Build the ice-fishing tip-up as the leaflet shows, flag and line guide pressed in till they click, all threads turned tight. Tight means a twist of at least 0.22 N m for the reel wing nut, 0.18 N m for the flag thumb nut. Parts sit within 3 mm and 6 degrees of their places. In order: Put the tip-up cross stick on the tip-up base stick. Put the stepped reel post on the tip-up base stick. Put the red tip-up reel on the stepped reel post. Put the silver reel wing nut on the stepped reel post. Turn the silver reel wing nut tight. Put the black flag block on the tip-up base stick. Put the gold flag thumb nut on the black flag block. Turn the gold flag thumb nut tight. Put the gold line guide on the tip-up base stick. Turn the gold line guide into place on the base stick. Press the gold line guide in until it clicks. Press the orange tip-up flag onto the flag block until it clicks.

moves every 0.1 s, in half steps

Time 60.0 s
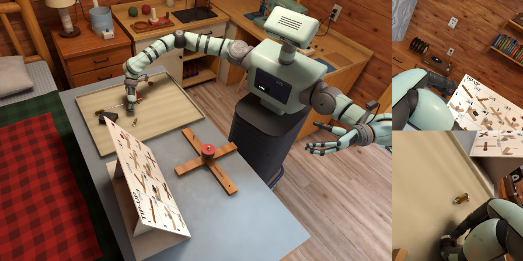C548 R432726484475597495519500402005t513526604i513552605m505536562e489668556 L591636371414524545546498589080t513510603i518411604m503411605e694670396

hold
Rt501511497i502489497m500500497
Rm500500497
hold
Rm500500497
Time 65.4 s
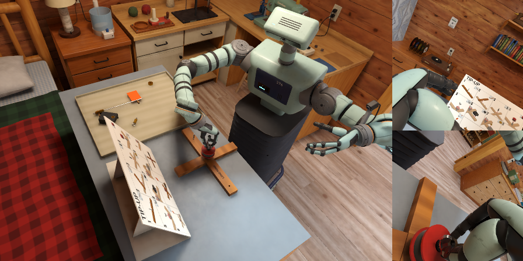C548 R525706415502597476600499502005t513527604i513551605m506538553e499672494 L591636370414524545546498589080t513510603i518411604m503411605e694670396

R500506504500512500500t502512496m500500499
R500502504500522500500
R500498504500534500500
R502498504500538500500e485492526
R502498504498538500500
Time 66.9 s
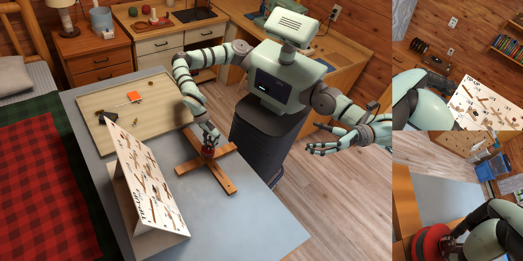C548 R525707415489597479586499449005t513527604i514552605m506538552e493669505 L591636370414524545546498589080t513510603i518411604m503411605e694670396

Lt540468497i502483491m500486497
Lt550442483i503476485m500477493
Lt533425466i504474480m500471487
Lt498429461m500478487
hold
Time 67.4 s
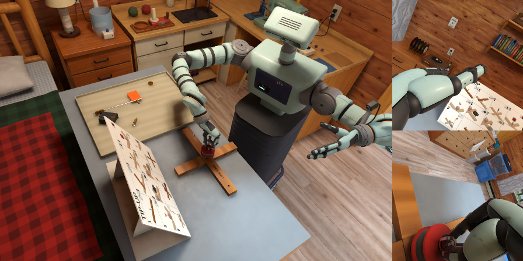C548 R525707415489597479586499449005t513527604i514552605m506538552e493669505 L591636370414524545546498589042t565436577i522383586m503380594e694670396

Lt487480488i500497497m500492492
Lt494497500i497508507m500501501
Lt496511508i492533521m500530515
Lt488523510i493560523m500573507
Lt479534505i496567512m502580476
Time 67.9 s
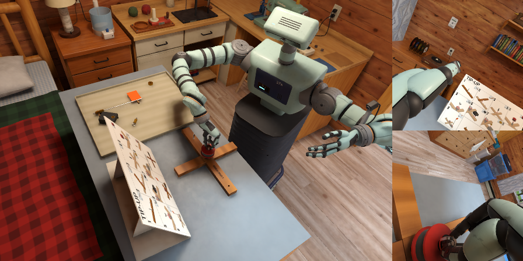C548 R525707415489597479586499449005t513527604i514552605m506538552e493669505 L591636370414524545546498589004t546425573i515410604m503407605e694670396

Lt473536495i499546502m502556461
Lt480526494
Lt488515496
Lt496505498i500503499m500502494
Rt503509497i500492497 L500498504t497503498i500504499m500501496
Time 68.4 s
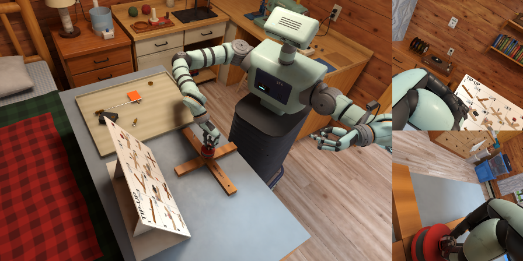C548 R525707415489597479586499449005t513527604i514552605m506538552e493669505 L591636370414524545546498589000t520460569i514456606m505463566e694670396

Rt501503499i500497499 L490510506494506498500i500503499
R500494504t500499500i500501500 L478526507486514496500i500503499m500500499
R500490504t500499500i501501500 L460550509474522493500
R500484504502502500500t500498500i500502500 L444572515464530491500i500501500
R498476502504502498500t500498500i500502500 L435584520458536489500i500501500e435556462
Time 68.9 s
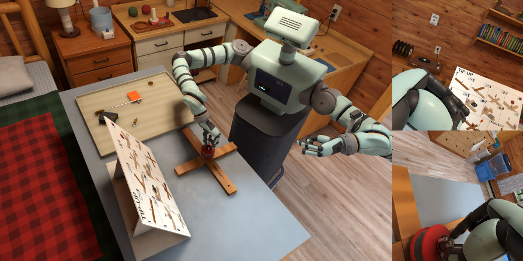C548 R525706415489597479586499448008t513525604i514554605m506538552e493668505 L583648372424537553560511579000t518463567i514460605m505464563e688674392

R498470500508504494500t500494500i500506500m500500502 L431588522454540489500i500500501
R494472500516510488500t500489500i500511500m500499505 L429588526454540491500
R492476500524514485500t500489500i499511500m500499507 L429588530454540493500
R492484502522512487500t500492500m500499506 L431586534454540495500
R494490502516508490500m500500505 L433586536454538497500
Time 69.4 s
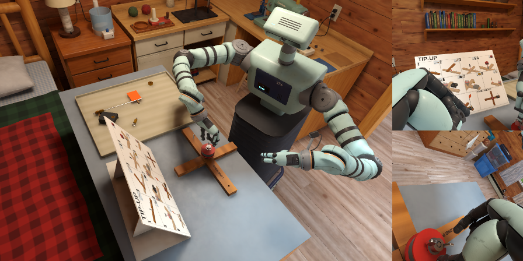C548 R524700415498600496581500441024t513514604i513565605m506536559e496663500 L564674379450567555586532540000t518463567i515460604m505464563e666690384

R498494502508504494500i500501500 L433586540454538497500
L435584542456538499500
Rm500500501 L437584544456538501500
L439584546454538501500
L441584548454538503500
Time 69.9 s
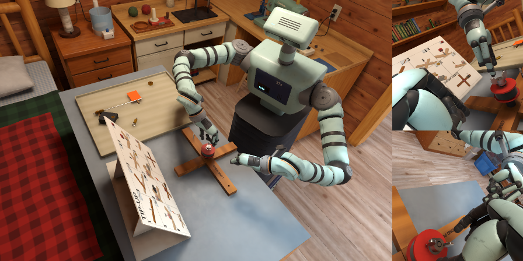C548 R523700415500600500580500439026t512512604i513566605m506536562e497663499 L546700390468587537592538490000t518463567i515460604m505464563e645702386

L445580549458536505500
L453574545464530505500
L465564537470524505500
L481550524482514504500
L494536510492506502500
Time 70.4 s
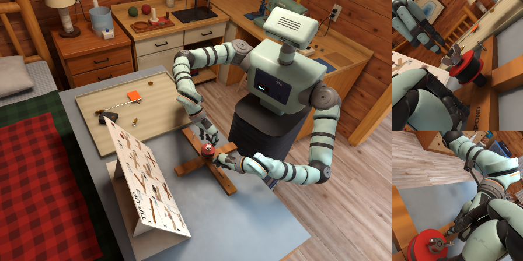C548 R523700415500600500580500440027t512512604i513566605m506536562e497663499 L535720399471594517583533456000t518463567i515461604m505464563e633711391

L502526504
L504518500
L504514500
R500498502 L504518500e498514510
L502522500i500499500e496514510
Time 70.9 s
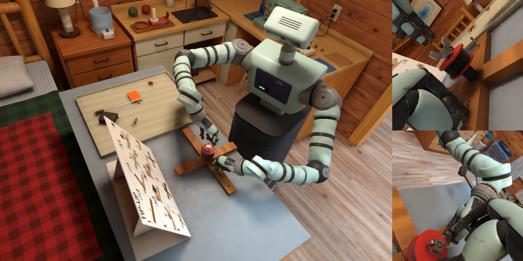C548 R524699415500600500580500439027t512512604i513566605m506536562e497663499 L535724399470594516582534455000t518463567i514459605m505464563e633713393

L500524500e498512508
hold
hold
hold
hold
R496498496
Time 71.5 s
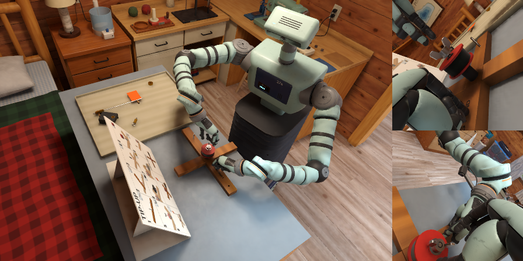C548 R523700415500600500580500440027t512512604i513566605m506536562e497663499 L535724399470594516582534455000t518463567i514459605m505464563e633714393

hold
hold
hold
R500508500500498500500
R500520500500496500500
R500524500502496500500
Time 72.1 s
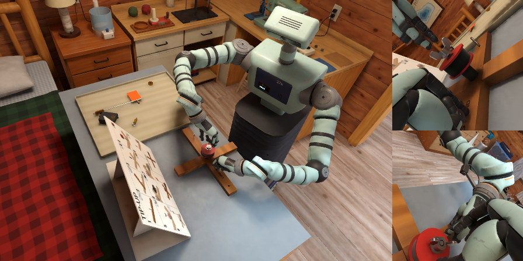C548 R523702415500600500581500441027t512512604i513566605m506536562e497664498 L535724399470594516582534455000t518463567i514459605m505464563e633714393

R496522500502496500500
R482512498500496500500
R468502495e504500494 Li500501500
R462500503e500496502
R464498515
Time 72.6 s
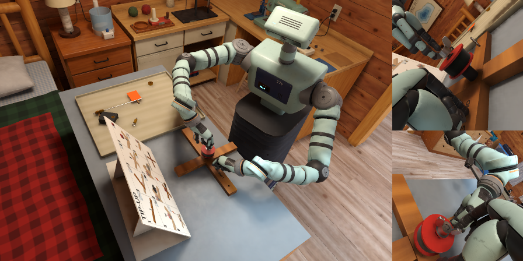C548 R518705415500600500582500443028t512512604i513569605m506536562e497666498 L535724399470594516582534455000t518463567i514458605m505464563e633714394

R473500525 Li500502499
R487500534i499495500 Li501503499
R503500536i500494500 Li501505498
R517500530i501493500 Li501504498
R528498519i502493500 Li500503499
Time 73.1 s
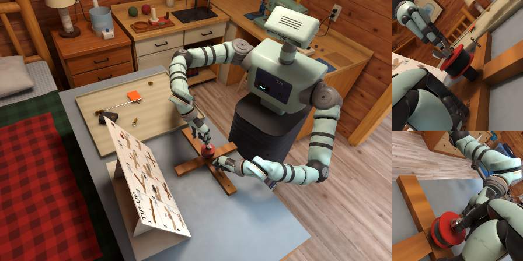C548 R517705422500600500582500442027t513512604i511567605m506536562e493666506 L535724399470594517582535455000t518463567i514458605m505464563e633714394

R536498505i502496500 Li500501499
R532500487i502499500 Li501505498
R525500473i501502500
R511500464i501504501 Li501506498
R495500464i500506501
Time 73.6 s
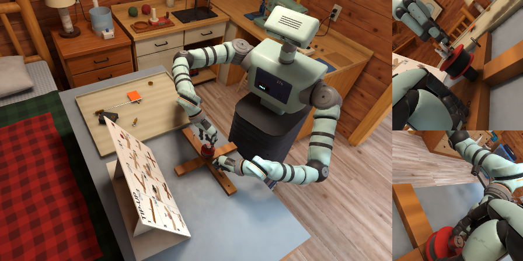C548 R523705419500600500582500443023t513512604i514560605m506536562e495666501 L535724399470594516582534455000t518463567i514458605m505464563e633714394

R479500471i499507501 Li501506498
R468500481i499507500
R464500495i498505500 Li501507498
R464500511
R473500525 Li501508497
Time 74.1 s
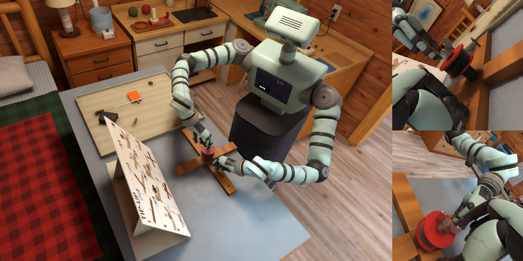C548 R516705416500600500582500443029t513512604i513572606m506536562e497667498 L535724399470594516582535455000t518463567i514458605m505464563e633714394

R485500534i499495499e481494534 L500524500
R501500536i500493500
R517500532i501492500
R530498519i502492500 Li502508497
R536500505i502493500
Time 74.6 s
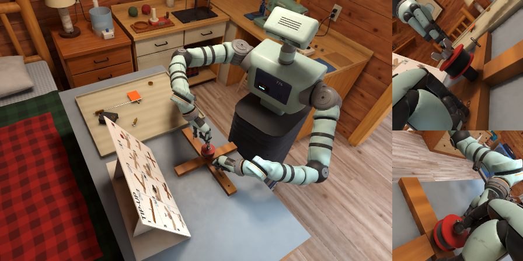C548 R518706423500600500582500442026t513512604i512565605m506536562e493666506 L535724399470594516582535455000t518463567i514459605m505464563e633714393

R532500487 Li501508497
R527500475i501501500
R513500466i501504500 Li501508497
R497500464i500506501 Li501507497
R481500469i499507501
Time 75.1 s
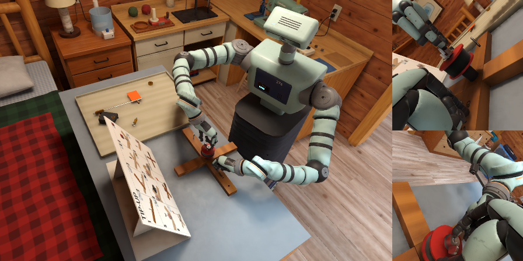C548 R523706417500600500582500443024t513512604i514561605m506536562e496666499 L535724399470594516582534455000t518463567i514460605m505464563e633714393

R469500479i499507501 Li501506498
R464500495i498505500 Li501506498
R466500509
R473500523
R485500534i499496500
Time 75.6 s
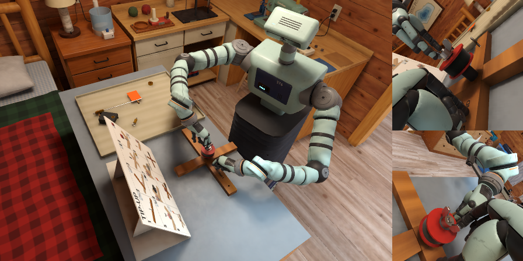C548 R515706417500600500582500443030t513512604i512573605m506536562e496667500 L535724399470594516582535455000t518463567i514459605m505464563e633714393

R501500536i500494500e483492536
R517500532i501492500
R527500521i502492500 Li501507497
R534500507i503492500
R534500489 Li501508497
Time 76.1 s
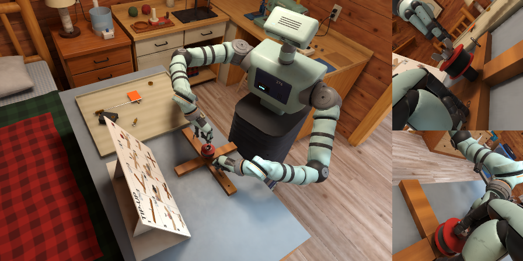C548 R520706423500600500582500442025t513512604i512563605m506536562e493666506 L535724399470594516582534455000t518463567i514459605m505464563e633714393

R527500475 Li502509496
R513500466i501503500
R499502464i500505500
R483502470i499507500
R471500479i499508501
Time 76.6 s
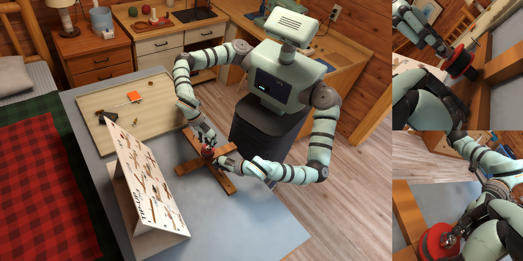C548 R522706416500600501582500443024t513512604i515561604m506536562e497667498 L535724399470594516582534455000t518463567i515459605m505464563e633714393

R464500493i498508501
R464500507i498504500 Li501511495
R471500523 Li501510496
R485500534i498497500
R501500534i499494500 Li501511496
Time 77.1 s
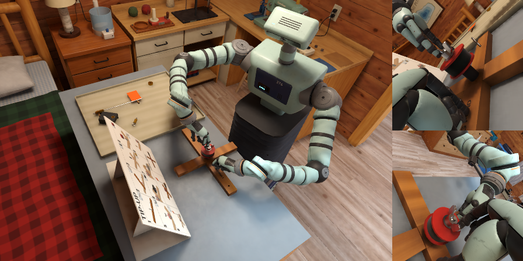C548 R515706419500600500582500443030t513512604i511574605m506536562e495667502 L535724399469594516582535455000t518463567i515458605m505464563e633714393

R515500532i501492500
R527500523i502492500e494492518
R534500507i502492500
R534500491i502496500
R529502475i502500501 Li502509496
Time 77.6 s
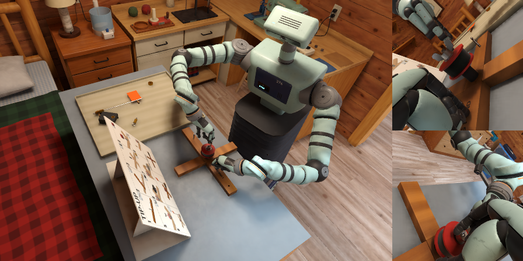C548 R522706423500600500582500442024t513512604i512561605m506536562e493666505 L535724399470594516582534455000t518463567i514460604m505464563e633714394

R513500466i501503501
R501500464i500505501 Li501508497
R499500476i500506500 Li500510496
Ri499508500
Ri499508500 Li501508497
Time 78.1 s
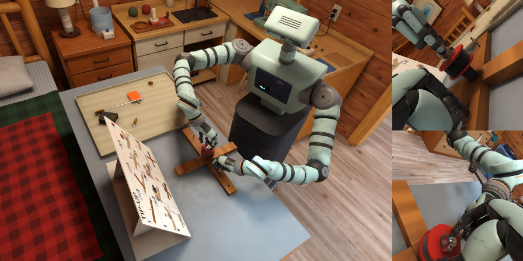C548 R523706416500600500582500443025t513512604i514564605m506536562e497666499 L535724399470594516582534455000t518463567i514460604m505464563e633714394

Ri498506500 Li502509496
Rt500503500i498499500
Rt500506500i499491500 Li501508497
R500500496i499489500 Li501509496
R502500496t500505500i499495500
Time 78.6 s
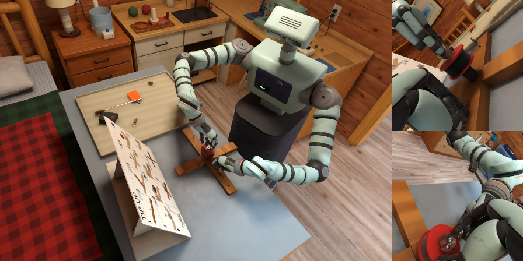C548 R524706416500600500582500443020t513517605i513563606m506536562e497666499 L535724399470594516582534455000t518463567i514459605m505464563e633714394

R500502494t500504500i500493500
R500502494t500504500 Li501511496
R500502496500502500500t500504500
R500502496500510500500t500504499i500494498m500500499 Li501511495
R500504496500520500500t501505499i500493498m500500498
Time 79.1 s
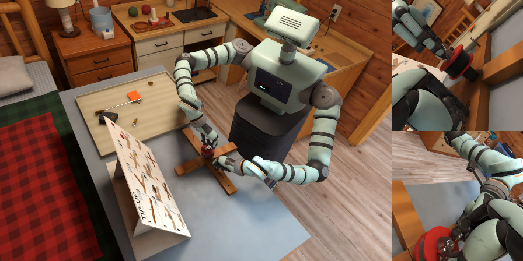C548 R525707415500600500580500440013t512521605i513557606m506536562e497666498 L535724399470594516582535455000t518463567i514460605m505464563e633714394

R500502496500538500500m500500497
R498500498500554500500
R498500498500560500500m500500498 Li502511495
R498500498500564500500m500500498e495450522
R498500500500566500500
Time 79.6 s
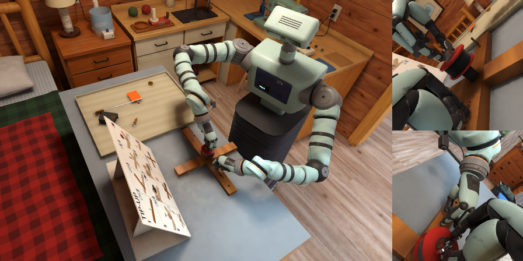C548 R525707414500600500543500410010t512523604i513554605m506537558e495658504 L535724399470594516582535455000t518463567i515460605m505464563e633714393

R498500500500564500500
R496498500500564500500 Li501512495
R498500500500564500500
R498500500500564500500
R498500500500564500500 Li501511495
